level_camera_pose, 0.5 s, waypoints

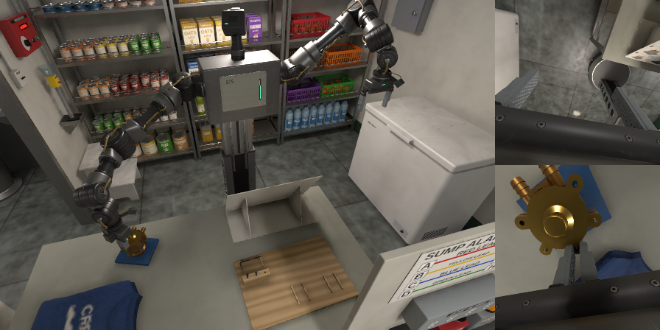R -531 901 619, -1 100 0, 91 0 -42, 9. L 529 541 1051, 0 100 0, -96 0 -27, 110. Base. Camera 1023, -2 63 78, 100 4 0
R367725405499600500591500458009 L632635513500600500404500473110 B500500500

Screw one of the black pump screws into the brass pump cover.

R367725405500600500585500447024
